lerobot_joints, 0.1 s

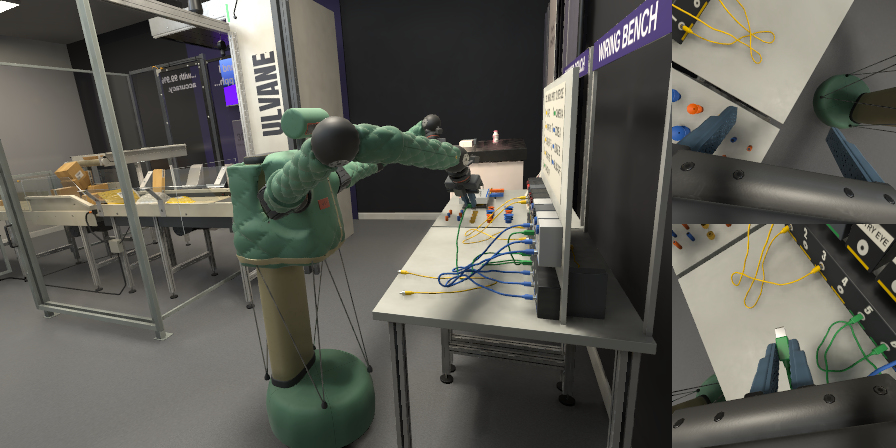R joints 119 39 -114 115 112 -42 -5, 720 0 1073, 17 55 -82, 95 -32 -1, 14. L joints 127 91 -100 125 119 -92 -32, 517 460 1164, 13 -40 -91, -95 -32 0, 110. Torso joints 597. Base. Camera 860 -1398 1374, -42 87 -24, 91 41 -10
{"right_j1.pos": 118.9, "right_j2.pos": 39.4, "right_j3.pos": -113.8, "right_j4.pos": 114.6, "right_j5.pos": 111.7, "right_j6.pos": -41.7, "right_j7.pos": -4.7, "right_grip.pos": 13, "left_j1.pos": 127.3, "left_j2.pos": 91.4, "left_j3.pos": -99.8, "left_j4.pos": 124.7, "left_j5.pos": 119.5, "left_j6.pos": -91.6, "left_j7.pos": -32.0, "left_grip.pos": 100, "t1.pos": 596.7, "forward.pos": 0.0, "left.pos": 0.0, "turn_left.pos": 0.0}

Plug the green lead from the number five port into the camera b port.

{"right_j1.pos": 124.9, "right_j2.pos": 31.6, "right_j3.pos": -120.5, "right_j4.pos": 113.7, "right_j5.pos": 101.3, "right_j6.pos": -35.7, "right_j7.pos": 20.8, "right_grip.pos": 0, "left_j1.pos": 127.3, "left_j2.pos": 91.4, "left_j3.pos": -99.8, "left_j4.pos": 124.8, "left_j5.pos": 119.5, "left_j6.pos": -91.6, "left_j7.pos": -32.0, "left_grip.pos": 100, "t1.pos": 596.9, "forward.pos": 0.0, "left.pos": 0.0, "turn_left.pos": 0.0}
